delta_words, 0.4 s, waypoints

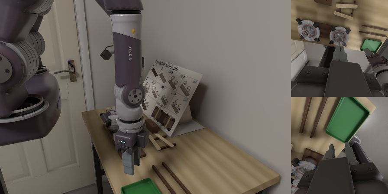R -41 392 485, 0 100 0, -38 0 -92, 32. L -53 234 694, 0 100 0, 42 0 -91, 1. Base. Camera 483, 0 35 94, 100 1 0

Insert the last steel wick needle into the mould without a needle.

R right 0 tipaway 0 L left 13 down 32 near 7 close 1 B500500500
